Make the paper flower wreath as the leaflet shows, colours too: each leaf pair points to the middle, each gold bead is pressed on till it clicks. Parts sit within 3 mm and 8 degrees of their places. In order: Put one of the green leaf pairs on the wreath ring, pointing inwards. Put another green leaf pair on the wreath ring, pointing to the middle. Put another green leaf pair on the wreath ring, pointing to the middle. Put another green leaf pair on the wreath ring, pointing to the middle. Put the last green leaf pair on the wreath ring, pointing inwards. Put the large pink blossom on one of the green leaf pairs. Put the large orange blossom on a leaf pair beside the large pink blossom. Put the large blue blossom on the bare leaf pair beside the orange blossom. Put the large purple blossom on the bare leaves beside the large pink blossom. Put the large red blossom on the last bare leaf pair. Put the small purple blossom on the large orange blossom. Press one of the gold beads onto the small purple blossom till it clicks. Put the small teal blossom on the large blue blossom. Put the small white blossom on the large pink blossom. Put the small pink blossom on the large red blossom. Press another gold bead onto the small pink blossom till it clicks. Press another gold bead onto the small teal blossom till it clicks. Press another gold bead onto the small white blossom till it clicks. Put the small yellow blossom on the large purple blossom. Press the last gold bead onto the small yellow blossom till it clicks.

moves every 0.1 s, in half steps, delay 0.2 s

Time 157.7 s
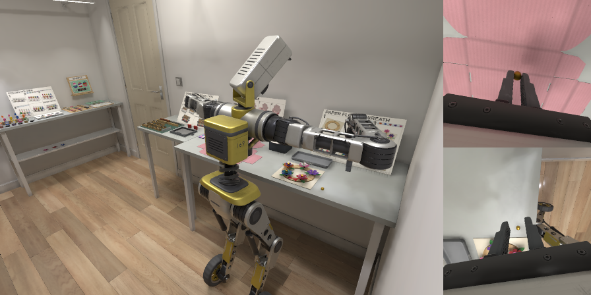C524 R631633473500600500452500412027e609580404 L522654622499600501571501429014e451582608

L578500423e580498523
L578500425e586498519
L578500425e592498514
L578500425e599498506
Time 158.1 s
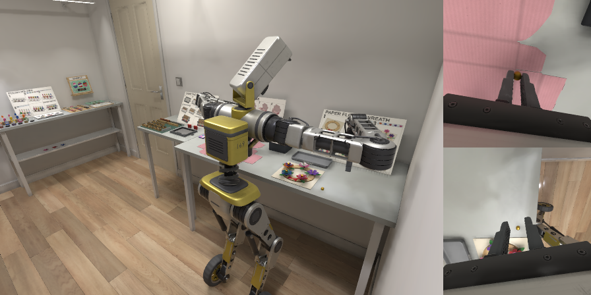C524 R631633473500600500452500412027e609581404 L539654605499600501571501429014e468581614

L580500425e600502502
L578500423e602504491
L578500423e603502483
L578500425e598502478
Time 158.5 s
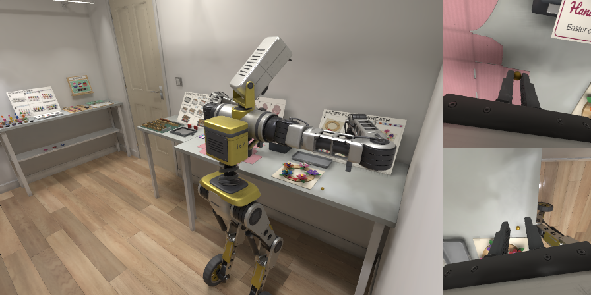C524 R631633473500600500452500412027e609581404 L556654589499600500571501429014e489581616

L578498425
L578498425
L578500425
L578500423
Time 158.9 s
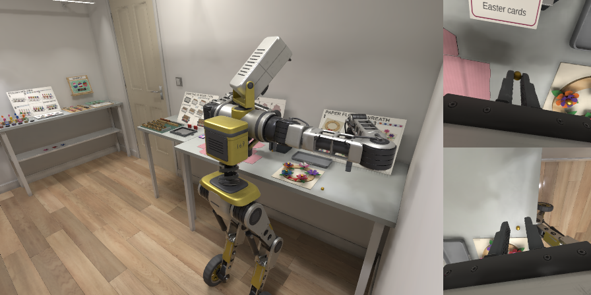C524 R631633473500600500452500412027e609581404 L573654572499600500571501429014e512582611

L578500423e581506441
L578500425e581504431
L576500427e572504428
L571502432
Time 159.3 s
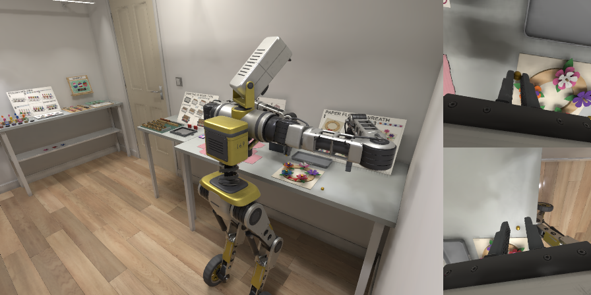C524 R631633473500600500452500412027e609581404 L591654555499600500571501429014e532584599

L561504441
L546508456
L530510471
L515508489
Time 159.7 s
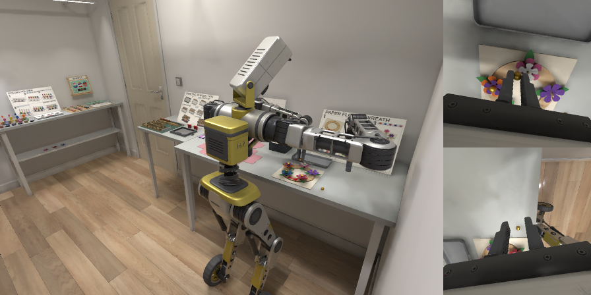C524 R631633473500600500452500412027e609581404 L605655541499600500571501429014e546586583

hold
hold
L500500500
hold
L500504500
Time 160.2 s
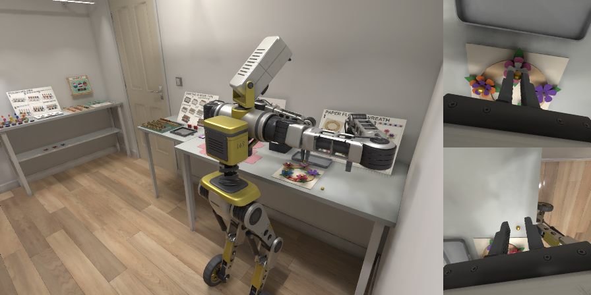C524 R631633473500600500452500412027e609581404 L608656539500600500571500429014e549588578

L498508500
L498510500
L498510500
L500512500
L500512500
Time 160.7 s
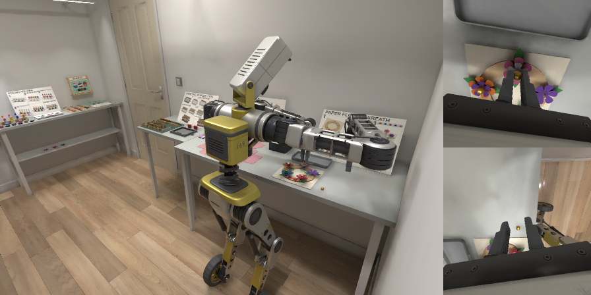C524 R631633473500600500452500412027e609581404 L608658539500600500571500429014e549589578

L500510500
L500508500
hold
hold
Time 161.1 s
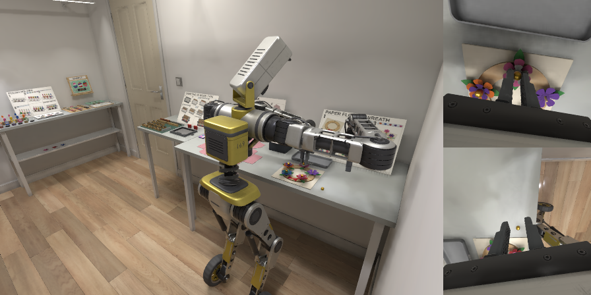C524 R631633473500600500452500412027e609581404 L608660539500600500571500429014e549590577

L500504500
L500502500
hold
hold
L500500500500500500514
L500500500500500500513
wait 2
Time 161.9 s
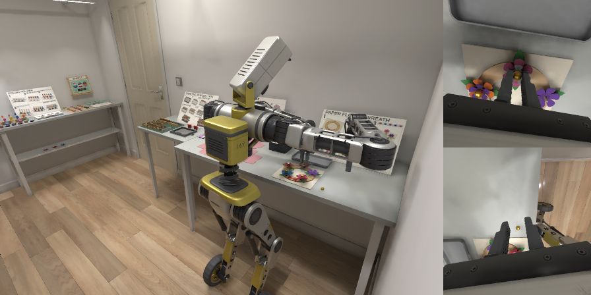C524 R631633473500600500452500412027e609581404 L608660538500600500571500429027e549590577

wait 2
L500460502
L500422502e499452510
L500414500
L500432498
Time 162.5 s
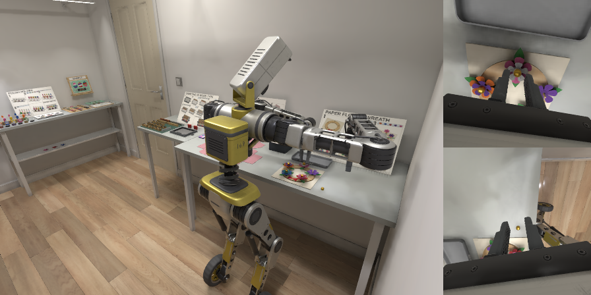C524 R631633473500600500452500412027e609581404 L608654539500600500571500429027e549589578

L500460500
hold
hold
hold
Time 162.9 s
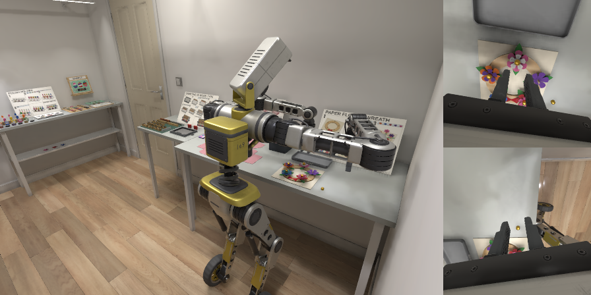C524 R631633473500600500452500412027e609581404 L608642539500600500571500429027e548580579

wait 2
B500500496
B499500488
B498500479
R500500498 L500500498 B498500471
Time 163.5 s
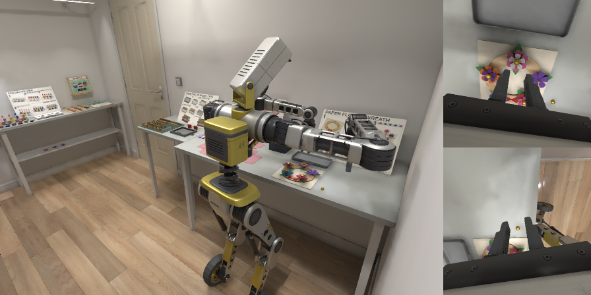C524 R631633472500600500451500413027e609581404 L608642538500600500570500429027e549580579

B497500463
R500500498 B497500455
L500500498 B496500448
B496500442
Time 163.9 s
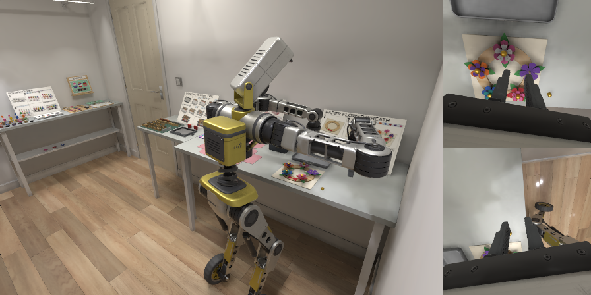C524 R628633459500600500443500418027e600581395 L611642527500600500563500422027e555580575

B495501437
B495501432
L500498500 B494500427
B494500423
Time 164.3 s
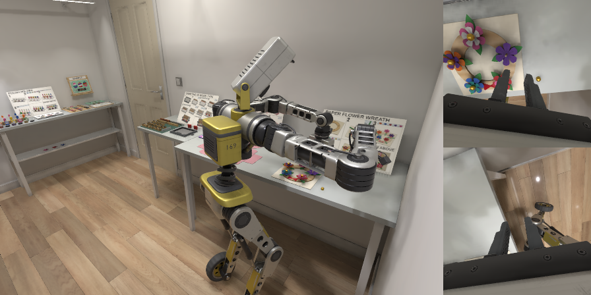C524 R618633438500600500429500429027e580581380 L615642507500600500547500412027e568580565

R498500498 L500500498 B494500421
R498500500 B494501420
R500500500 B494501419
B494500419
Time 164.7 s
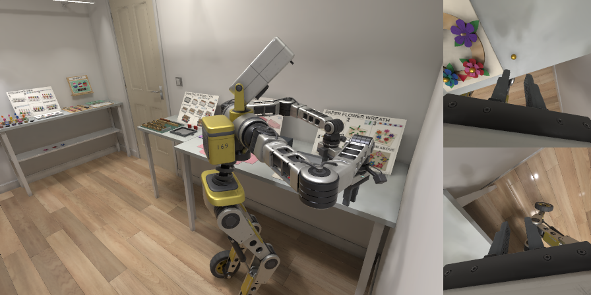C524 R600633412500600500415500448027e551581366 L613642481500600500525500403027e581580548

B494500419
B494500421
B494501425
B494501429
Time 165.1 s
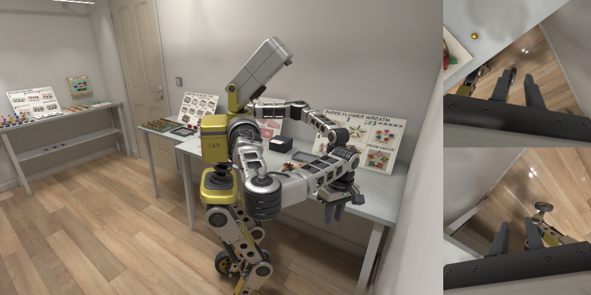C524 R576633391500600500404500471027e516581358 L605642455500600501501501400027e590580528

B495500433
B496500438
B496500444
B496500451
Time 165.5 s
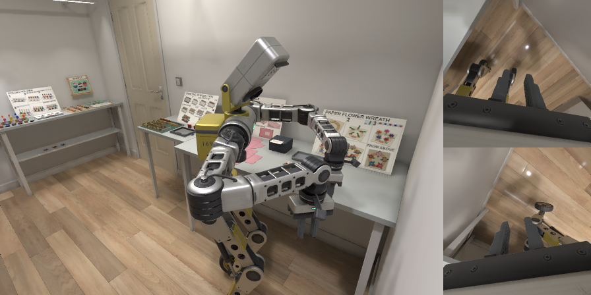C524 R551633378500600500400500492027e485581359 L593642434500600501480501402027e594580508

B497500458
R502500500 B497500465
L502500502 B498500473
R502500502 B499500482
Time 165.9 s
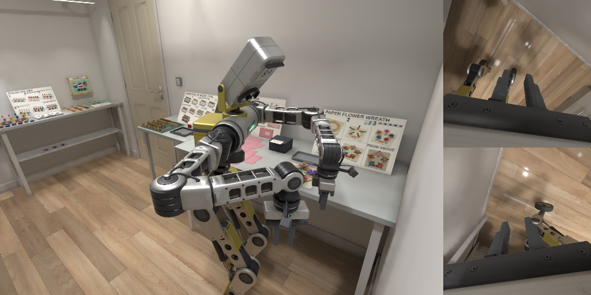C524 R533633373500600500400500506027e463581364 L583642422500600500466501406027e595580494

L502500502 B499500491
B497500496
B491500495
B481501488
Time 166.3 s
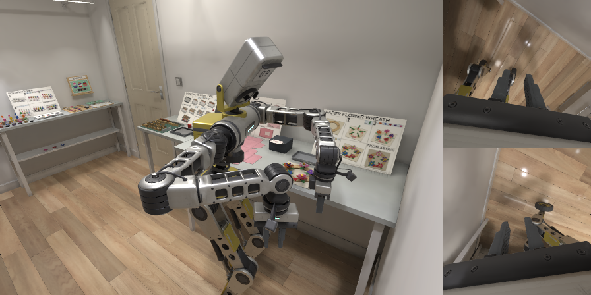C524 R528633372500600500401500511027e456581366 L580642419500600500461500408027e594580489

B470501481
B461501475
B453501471
L498500498 B446501466
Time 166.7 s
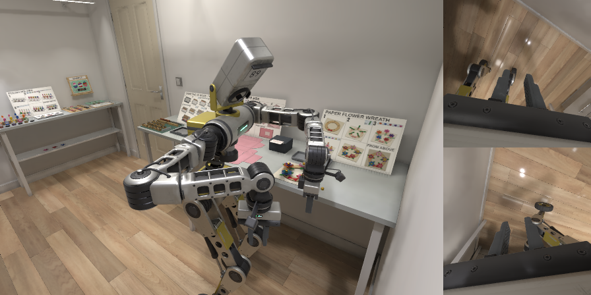C524 R514633375500600500401500515027e445581372 L568642420500600500457500410027e588580489

B441502463
B437502460
B434503458
R498500500 B432503457
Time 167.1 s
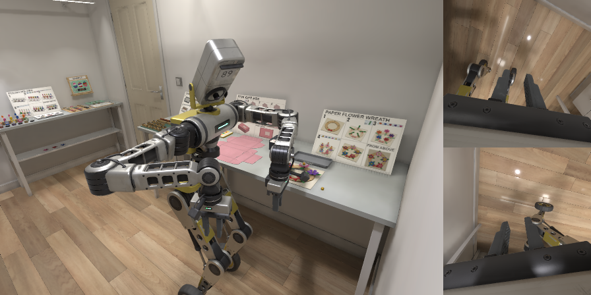C524 R481633386500600500403500525027e413581389 L539642425500600500448500415027e567580491

B433503458
B436502460
B440502462
B444502465
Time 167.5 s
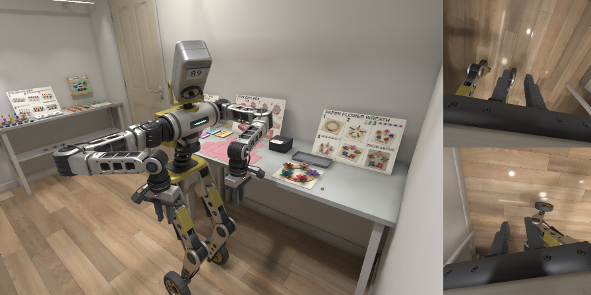C524 R441633404500600500407500538027e375581416 L504642435500600500437501422027e541580497

B451502469
B459501474
R504500498 B467500479
L502500500500500502500 B477500485
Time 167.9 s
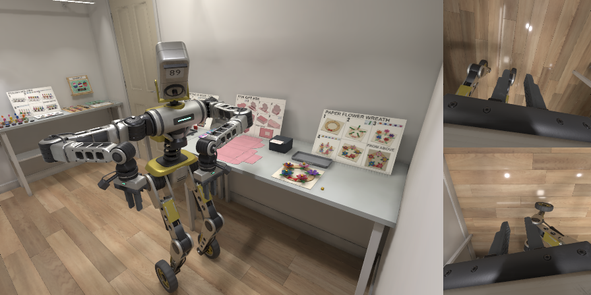C524 R412633422500600500412500547027e346581442 L478642447501600500430500429027e520580505

B487500491
B496500499
B500500509
B501500521
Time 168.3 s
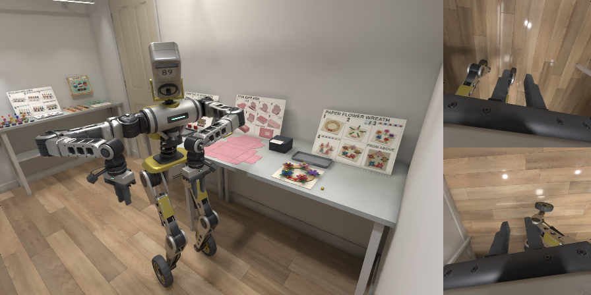C524 R402633430500600500414500550027e334581454 L469642451500600500427500432027e511580509

R502500500 L502500502 B500500532
B499500543
R502500500 B499500553
B500500562
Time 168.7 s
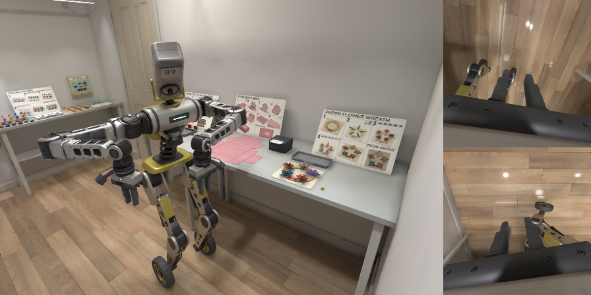C524 R411633428500600500410500544027e340581449 L476642455500600500432500426027e514580514

R502500502 L502500500 B500500568
B500500573
B500500576
B500500577
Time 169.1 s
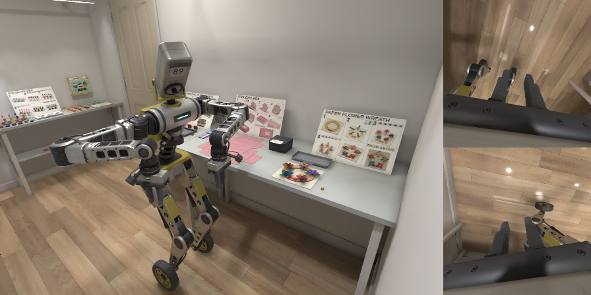C524 R435633428500600500403500526027e360581435 L494642466500600500448500415027e519580531

B500500575
B500500572
B500500568
B500500562
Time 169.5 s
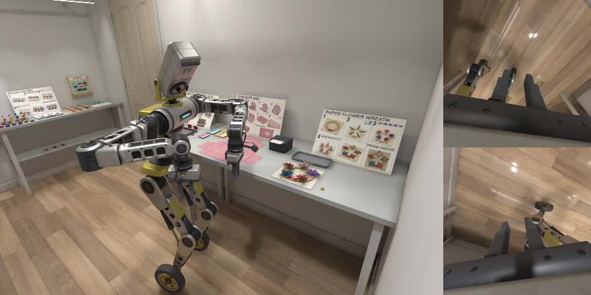C524 R463633433500600500400500503027e388582423 L511642485500600500469500405027e520580553

B500500553
B500500543
B500500532
R500500498 B500500521
